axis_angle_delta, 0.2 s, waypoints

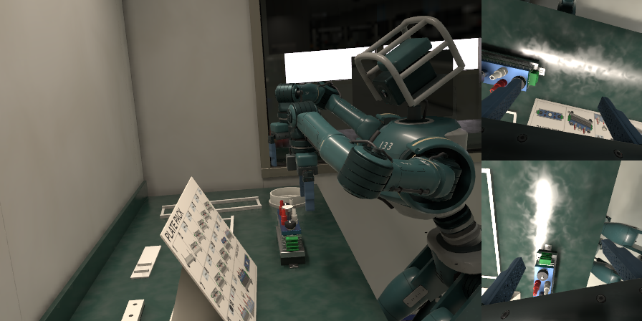R 352 -203 1001, 0 0 -100, -93 -35 0, 110. L 345 167 983, 0 0 -100, -1 100 0, 110. Base. Camera 461 1409 1365, 3 -98 -21, -100 -1 -8

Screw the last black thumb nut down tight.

done
